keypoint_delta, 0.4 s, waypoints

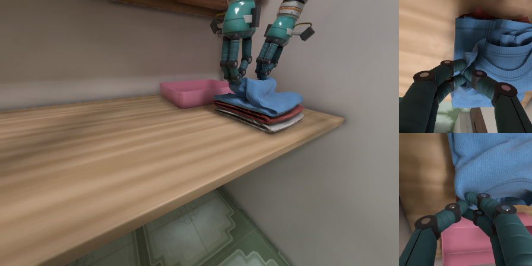R 212 41 491, -21 98 6, -76 -12 -64, 0, tips 0 -5 146, 12 7 149, -12 0 145. L 99 40 386, 8 99 7, 76 -11 65, 0, tips 0 6 147, 12 -7 148, -12 -5 147. Base. Head 2 28. Camera 953, 0 47 88, 100 0 0

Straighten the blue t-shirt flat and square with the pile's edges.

R496502506493499505493499505t500519489i500480491m500491495 L492502509t500479488i500517491m500515493 B500500500 E500500
